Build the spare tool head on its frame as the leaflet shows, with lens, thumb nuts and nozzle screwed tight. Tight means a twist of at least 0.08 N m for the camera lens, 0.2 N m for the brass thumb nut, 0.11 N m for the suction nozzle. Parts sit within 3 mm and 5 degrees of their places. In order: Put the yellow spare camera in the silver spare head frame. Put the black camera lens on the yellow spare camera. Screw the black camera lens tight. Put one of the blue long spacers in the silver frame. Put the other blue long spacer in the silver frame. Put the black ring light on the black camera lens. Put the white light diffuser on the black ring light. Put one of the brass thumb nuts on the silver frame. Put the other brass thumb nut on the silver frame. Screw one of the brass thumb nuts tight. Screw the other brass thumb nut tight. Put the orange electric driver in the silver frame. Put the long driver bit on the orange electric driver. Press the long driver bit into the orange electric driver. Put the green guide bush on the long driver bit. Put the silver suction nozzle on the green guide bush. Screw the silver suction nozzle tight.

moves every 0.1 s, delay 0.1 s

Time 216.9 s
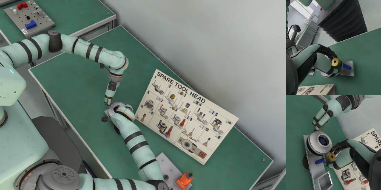C556 R503737371501600499516501599031t513517605i521560606m505560605e529690280 L483737394500600501510499599031t513483605i520439605m506439605e419680429

R500497500500450501500 L499499500500447499500e464494517
R501498501501450501500 L498499500500447499500
R500498500500450501500 L498498500500448499500
R499498500500450501500 L498498498499448499500e484499505
R498498500500450501500 L498498497499448499500
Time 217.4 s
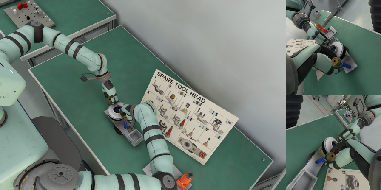C556 R504737371501600500429501571030t513518605i520560606m505561605e532682285 L483737395499600501422498562030t513482604i520439605m506439605e401676437

R498498500500449501500 L499498498500447499500
R498497500499449500500 L500498499501447499500
R498498500499451500500 L501497500501448498500
R499498499499459500500 L501497499502456498500
R499498499500468500500 L500498498502466499500
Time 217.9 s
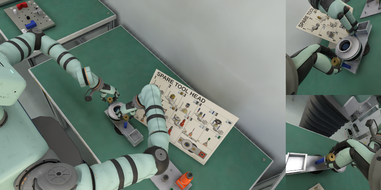C556 R503737371500600500401500485030t513518605i520560606m505561605e526681306 L483737395499600499405499469030t513482604i520439605m506439605e402687434

R499498499500482500500 L500498498502481500500
R499498499499494499500
hold
hold
Rt500503500i500497500m500497500 Lt500498500i500502500m499503500
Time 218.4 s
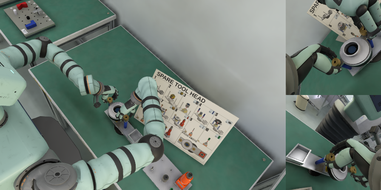C556 R504736371500600500410500457030t513518605i520560606m505561605e523680313 L483736395500600500419500441030t513482604i520439605m506439605e407691430

Rt500505500i500494500m501495500 Lt500496500i500504500m499505500
R499499499t500505500m501495500 Li500504500
Rt500505500i500494500m500495500 Lt500496500i500504500m500505500
Rt500500499i500499500m500494500 Lt500496500i500504500m500505500
Rt500504499i500497499m500498499 Lt500501500i500504500m500502500
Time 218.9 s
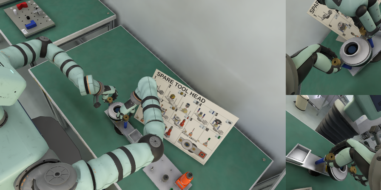C556 R503736371500600500410500457022t513521605i520555606m505555606e523680313 L483736395500600500419500441022t513479604i520444605m505445605e408691430

Rt500509497i499496498m500497498 Lt500499500i500501500
Rt501511498i499495499 Lt500494498i499502499m500502498
Rt500509498 Lt501489498i499503499m500504498
Lt501489497i499504499m500505498
R499498499501501500500 L499498499500502500500i499505499
R499498499501510500500i500495498 L499498500500511500500t500494499i500503499m500504499
R499499499500521500500 L499499500500522500500i500504499
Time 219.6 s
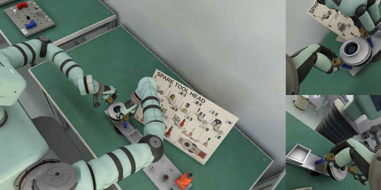C556 R503736371500600500409500459020t513522604i520555606m506555605e523680313 L483736395500600500417500444020t513477604i520445605m505445605e407691430

R498499499500532500500t501508498 L499499499500533500500t499493499
R498498499500540500500t502509498m500496499 L499499499499543500500t500491498m500504499
R499498499500545500500t503510498 L499499499499549500500t500490498i499504499
R499499499501547500500t503511497 L499499499499551500500t500490497i499504499m500505498
R499499499501548500500t503512497i499495499 L499499499499551500500
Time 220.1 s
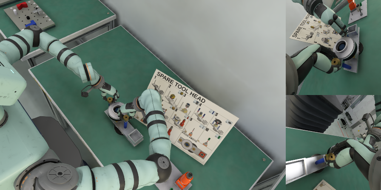C556 R503737371501600499404501528020t512522604i521554605m506555605e529683298 L483737394499600501401499514019t513477604i520445605m505445605e399682436

R500499499501548501500 L499499500499551500500m500506498
R500499499501548501500 L500499500499551499500t501491498
R499499499501548500500 L500499499499551499500
R499499499501548500500 L500499499499551500500
R499499499500548500500 L500499499499552500500
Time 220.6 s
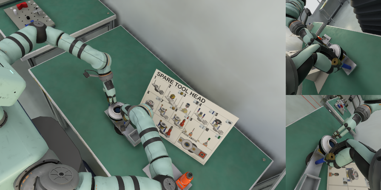C556 R504737371500600499463501593020t513523604i521555605m506555605e532682282 L483737394500600501455500589019t513477604i520445605m505446605e405676436

R499499500500548500500 L499499499500552500500
R499499500501548499500 L499499499501551501500
R500499499501549499500 L499499498501551501500
R500499500500549499500 L498499499500552500500
R500499500499549499500 L498499499501552500500
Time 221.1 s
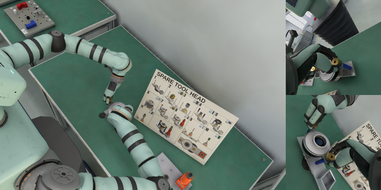C556 R504737371499600500551501586020t513523604i521555605m506555605e528691283 L483737394501600499548500588019t514478604i520445605m505446605e425678426

R500499499499547499500 L499499499501550501500t498489497m500504499
R499499499499540498500 L499499499501543501500
R499498500499530498500 L499499499501533500500
R500498500499517498500 L499499499501518500500
L498499499501506500500
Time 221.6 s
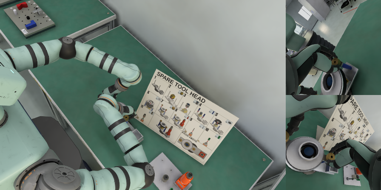C556 R503737371499600500595501531020t513523604i521555605m506555605e518703298 L483737395500600499595500530019t514478604i520446605m505446605e438675415

hold
L499499499
Rt502508498i499496499 Lt499492498i500503499m500503499
R500498499500499499500t501503500i499499500m500499500 L499499499501499500500t500497500i500501500m500501500
R499498499500496499500t500499500i500501500m500501500 L499499499501496500500t500501500i500499500m500499500
R499499499499491500500t500499500i500502500m500502500 L499498499500491500500t500501500i500498500m500499500
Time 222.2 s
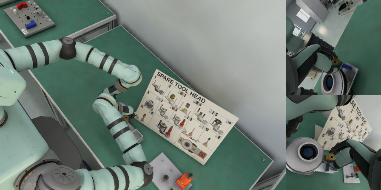C556 R504737371500600500595500530021t513521605i520555606m506555605e517704299 L483737394500600500596500529020t513479605i520445605m505446605e439675415

R499499499499484500500t500498500i500502500m500502500 L500499499500484500500t500502500i500498500m500498500
R499498499500475500500t500498500i500502500m500503500 L500499500500473500500t500502500i500497500m500497500
R499498500500466500500t500496500i500504500m500504500 L499499500500464500500t500503500i500497500m500497500e486501514
R499498500500457500500t500498500i500503500 L498499499500456500500t500502500
R499498499500452500500i500503500 L498498500500450500500i500498500m500497500
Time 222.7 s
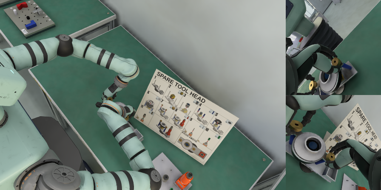C556 R503737371500600499572500569028t513518605i521559606m506559605e523698292 L483737394500600500571500570027t513482605i520442605m505442605e434676419

R499499499500450501500 L498498500500448500500
R499498500500449501500 L499499500500447499500t499500500m501498500
R500498500501449501500 L499499501499447499500
R500498499501450501500 L498498501499447499500e460497521
R500497500500450501500 L498499500500447499500
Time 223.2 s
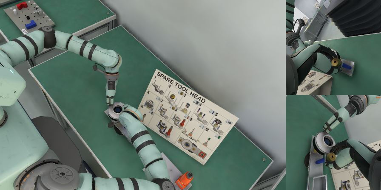C556 R503737371501600499485501599030t513518605i521561606m506560605e531684280 L483737395499600501480499598030t513482605i520440605m505440605e415678432

R500497501500450501500i499500500 L499499500500448499500
R500498500500452502500 L498499500500450499500
R499498500500454502500 L498498498499452499500e484499505
R498498500500452501500 L498498497499451499500e485521499
R498498500500450500500 L499499498500449499500
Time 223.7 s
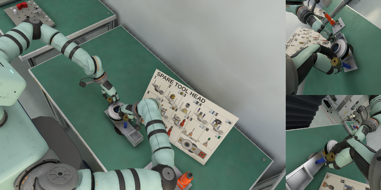C556 R504737371501600500413500549031t513518605i520561606m506560605e532680289 L483737395498600500409498540030t512482605i520440605m506439605e401673438

R498498500499450500500 L500498499501447498500
R498498499499450500500 L500497499501447498500
R499498499499456500500 L500497499502454499500
R499498499499465500500 L500498499502464500500
R499498499499479499500 L500498499502478500500
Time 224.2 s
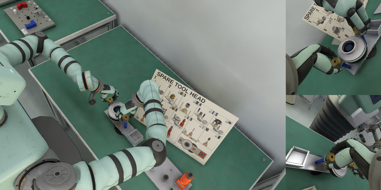C556 R504737371499600501406500465031t513518605i520561606m506560605e525679310 L483737395500600499412499452030t512482605i520440605m506439605e404688433

R499498499499492499500
L499498498501498500500
hold
hold
R499499499t500502500i500497500m500498500 Lt500498500i500501500m500502500
Rt500505500i500494500m500495500 Lt500494500i500505500m500506500
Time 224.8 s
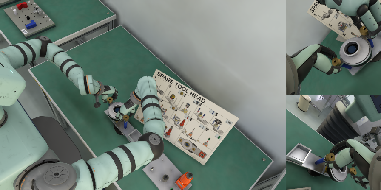C556 R503737371500600500411500454030t513518605i520561606m506560605e523678314 L483736395500600500420500440030t512482605i520440605m506439605e408691430

Rt500505500
Rt500505500i500494500m500495500 Lt500495500i500505500m500506500
Rt499500500i500494500m500495500 Lt501500500i499501500m500501500
Rt500502499i500498499m500499499 Lt501496499i499502500m500503499
Rt500507498i500497498m499498498 Lt501491498i499503499m499504498
Rt501512497i499496498m499497498 Lt501489497i499505498m499506497
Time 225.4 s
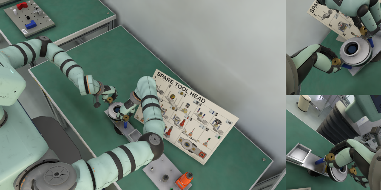C556 R503737371500600500411500454022t513520605i520555606m506555605e523678314 L483736395500600500420500441021t513478605i520443606m506444606e408691430

Rt501512497i499495498m499495498 L500499499500501500500
R499498499501509500500i499494499 L500498499500509500500t501489497i499506499m500506498
R499498499501521500500 L500498500500520499500
R499498499500534500500 L500499499500533499500
R499498499500545500500 L500499499500544500500t500489497
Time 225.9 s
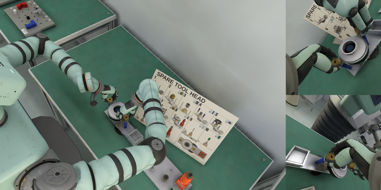C556 R503737371500600500403500474020t513522604i520555605m505554605e524679311 L483737395500600500409500459019t513477604i520445605m505445605e405689432

R499499499500551500500e513505458 L499499499500550501500
R499499499501553500500 L499499499499553500500
R499499499501554500500 L499499499499552500500
R500499499501553500500 L500499500499551500500
R500499499501552500500 L500499500499550500500
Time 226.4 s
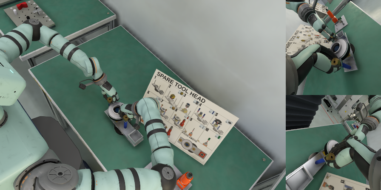C556 R503737371501600499425502566020t512522604i520554605m505554604e531680289 L483737394499600501414498550019t513477604i520445605m505445605e400675438

R500499499501552500500 L500499500499550499500
R499499499501552500500 L500499499499552500500
R499499499501553500500 L499499498499553501500
R500499499501555500500 L499499498499554501500
R500498499501556499500 L499499498500554500500t498489497
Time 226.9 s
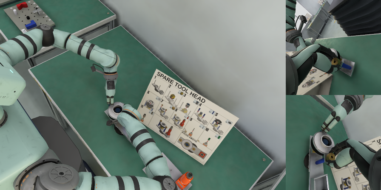C556 R503737371499600499514502599020t511523604i520555606m505555605e532682281 L483737395500600500493500600019t513477604i520445606m505445605e413677433

R500499499501556499500 L499498498501553500500
R500499499500555499500 L498499499501553500500
R500498499499549498500t503511497i499494498m501497499e481521538 L499499499501548501500
R500498499499540498500 L499499499501539501500
R499498500499525498500 L499498498501526500500
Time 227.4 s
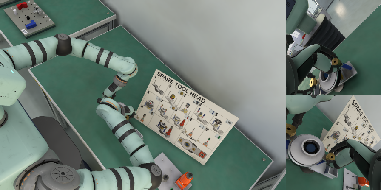C556 R504737371498600500590501544020t513522604i520554605m505554604e523696295 L483737395500600499577501564019t512477604i520445605m505445605e433676420

R499498500499510498500 L499498498
hold
hold
R499498499500499500500t502508499i499496499m500498500 L499499499501499501500t499492498i500503499m500503499
R499498499500497500500t501502500i500499500m500499500 L499499499501497500500t500498500i500501500m500501500
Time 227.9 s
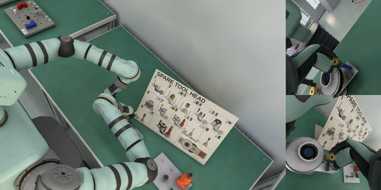C556 R504737371500600500596500530020t512522604i520554605m506554605e520698300 L483737394500600499586500552019t512477604i520445605m505445605e436675417

R499498499500491499500t500499500i500501500m500501500 L499498499501491500500t500501500i500499500m500499500
R499498499500484499500t500499500i500501500m500501500 L499498499500485500500t500502500i500499500m500499500
R499498499500475500500t500498500i500502500m500502500 L499499499500476500500t500502500i500498500m500498500
R499499499500465501500t500498500i500502500m500503500 L499499500500466500500t500502500i500497500m500497500e483501515
R499499499500457501500t500497500i500503500m500503500 L499499500500458500500t500503500i499496500m500496500
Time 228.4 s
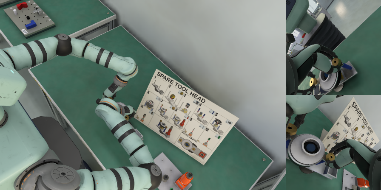C556 R504737371500600500582500557024t513520605i521557606m506556605e523696295 L483737394500600500566500575024t512480604i520443606m505444606e433676420

R499498500500452500500t500498500 L499498500500453500500
R499498500500449500500i500503500m500502500 L498499500500451500500t500501500i500498500m500498500
R499498499500448501500 L498499501500451499500
R499498499500449501500 L499499501499451499500
R500498499501449501500m500501500 L499498500499451499500e467493517
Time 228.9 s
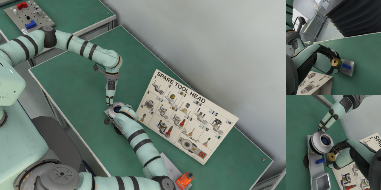C556 R503737371501600498503502600030t513518604i521560606m506560605e531684281 L483737395500600501483499599030t512482604i520440606m505440606e415678432

R501498500501450502500 L499498500500451499500
R501498500500451502500 L498499500500451500500
R499497501500451501500 L498498499500452499500
R498497500500451501500 L498499498500453499500e489504502
R498498499500450501500 L499498498499452499500
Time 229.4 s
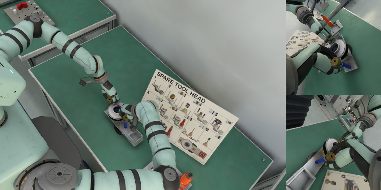C556 R504737371501600500421501562030t513518604i521561606m506560605e533677287 L483737395499600501411498547030t512482604i520440606m505440606e402671438

R498498500499449501500 L499498499500451499500
R498498500499449500500 L500498499501450499500
R498498500499450500500 L500498500501451499500
R499498499499457500500 L500498499502458499500
R499498499499466500500 L500498499502467499500
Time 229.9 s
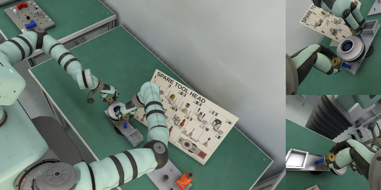C556 R503737371500600501404500473030t513518604i521561606m506560605e526678307 L483737395499600498409499459030t512482604i520440606m505440606e404683434

R498499499499480499500 L500498499502481499500
hold
R499498498500499500500 L499498499501499500500
hold
Rt500503500i499497500m500498500 Lt500497500i500504500m500503500
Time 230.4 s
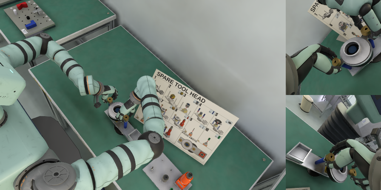C556 R503737371500600500413500451030t513518604i521561606m506560605e523677315 L483737395500600500421500439030t512482604i520440606m505440606e409687431

Rt500505500i499494500m500495500 Lt500494500i500506500m500506500
Rt500505500 Li500506500
Rt500505500i500494500m500495500 Lt500495500i500507500m500506500
Rt500499500i500494500m500495500 Lt500501500i500502500m500506500
Rt500501500i500498500m499500500 Lt501496499i499503499m500502499
Rt500506499i500497499m500499499 Lt501492498i499505498m500503498
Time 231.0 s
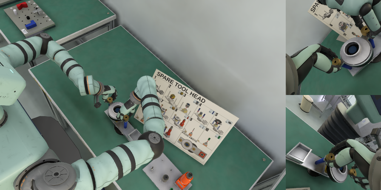C556 R503737371500600500413500451022t513520605i520554606m506555606e523677315 L483736395500600500421500439021t512479605i521445606m505446606e409687431

Rt501511497i499496498m500497498 Lt501487497i499507498m500504497
R500499500500501500500t501510498m500497499 L499499498500501500500t501490498i499506498
R499499499500509500500i499495499m500496499 L499499498500509500500
R499498499500520499500 L500499499500519500500
R499498499500532499500t501509498 L500499499500530500500
R499499499500541500500i499494498e514503468 L500499499500540500500
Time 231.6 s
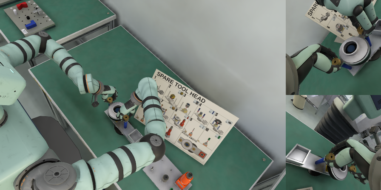C556 R503737371500600500407500464020t513522605i520555606m506555605e524678312 L483737395500600500413500451019t512478605i520445605m505446605e406686432

R499499499501546501500t501510498 L500499498500545500500t501489497
R500499499501548501500t501512497i499494498m499495498 L499499498500547500500
R500499499501549500500t501513497 L499499499499548501500t502489497
R500499499500549500500 L499499499499547500500m500505498
R500499499501548500500 L500499499500547499500
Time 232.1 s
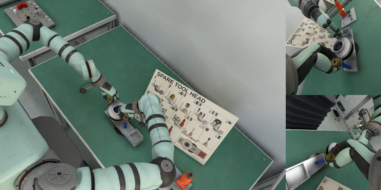C556 R503737371501600499412501548020t512522605i520554605m505554605e532678292 L483737395499600501405499532019t511477604i520445605m505445605e401673438

R500499499501548500500i499493498 L500499499500547499500
R499499498500549500500 L499499499499548500500
R499499499500549500500 L499499498499549500500
R500499499501549500500 L499499498500548500500
R500499499501549499500 L498498498500548500500
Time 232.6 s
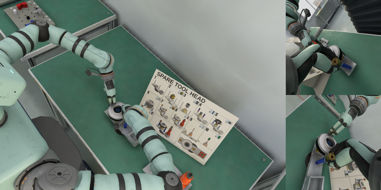C556 R503737371500600498485502599019t511523604i521554605m505555605e534676282 L483737395501600500465500594019t513477604i520445605m505446605e410674435

R500499499501550499500 L498498498500548501500
R500499499501550499500 L498499498501548501500
R500499499500549499500 L498499499501548500500
R500499499499548498500 L498498499501548500500e534493473
R500498499499542498500 L498499499501541500500
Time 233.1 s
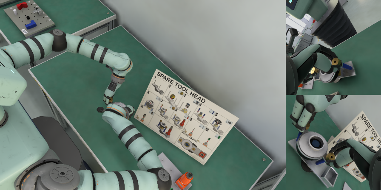C556 R504737371498600501571501571019t512523605i521554606m505554605e528689290 L483737394500600499552501585019t513478604i520446605m505446605e429676424

R500498500499532498500e487508528 L499499499502532500500
R499499500499518498500 L499499499502519500500t499489497m500504499
R500498500499507499500t503512497m501496499
R500498499
hold
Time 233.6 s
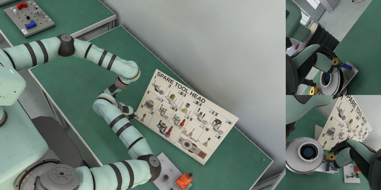C556 R504737371500600500596500529019t512522605i521554605m505554605e522693302 L483737394500600499586500552019t513478604i520446605m505446605e437674417

Rt502510497i498494498m500497499 Lt499491498i500505499m500503499
R499498500500498499500t500504499i499498499m500499499 L499498499500499500500t500497500i500502500m500501500
R499498499500496500500t499500500i500501500m500501500 L499498500500497500500t500501500i500499500m500499500
R499498499500492500500t500499500m500502500 L499499500500492500500t500501500m500499500
R499498499500485500500t500498500i500502500m500502500 L499499500500486500500t500502500i499498500m500498500
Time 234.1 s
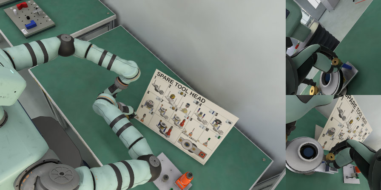C556 R504737371500600500595500532021t513521605i520555605m506555605e523693301 L483737394500600499585500553021t513479605i521445606m505445605e437674417

R499499499500475500500t500498500i500502500m500502500 L499499500500476500500t500502500i500498500m500498500
R499499499500466500500t500496500i500506500m500504500 L499499499500467500500t500504500i500496500m500497500
R499499499500457500500t500497500i500505500m500504500 L499498499500459500500t500502500
R499498499500451500500t500499500i500503500e516476468 L499498500500453500500m500497500e468502524
R498498500500449500500 L499499500500451499500
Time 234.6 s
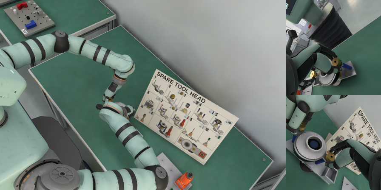C556 R504737371500600499566501575030t513518605i521560606m506559605e528689290 L483737394500600500547500588028t513482605i520441606m505442605e428675425

R499498500500448501500i499500500 L498499500500450499500
R499498499500449502500 L498498500499451499500
R500498499501450502500 L499498500499452499500
R501498500501451501500 L499499500500453499500e475485513
R501497501500452501500 L499499500500453500500
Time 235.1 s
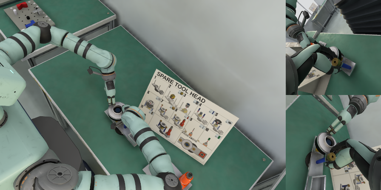C556 R503737371501600499475502597031t513518605i520561606m506560605e534675282 L483737395500600501458499591030t513482605i520440606m505440605e409674436

R500497501500452501500 L498498499500453500500e487485507
R498498500500452502500 L498498498499455499500e486508503
R498498499500452502500 L498499498500454499500
R498498500500450501500 L499498499501451499500
R498498500500449500500 L501497499501450498500
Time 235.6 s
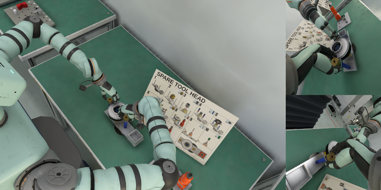C556 R504737371500600500409500540030t513518605i520561606m506560605e532676294 L483737394498600500403498525030t513482605i520440606m505440605e401673438

R498498500499448500500 L501498500501450498500
R498498499499453500500 L500498500501455499500
R498498499499462499500 L499498499502463499500
R499498499499474499500 L499498498502475500500
R499498499499488500500 L500498498502489500500
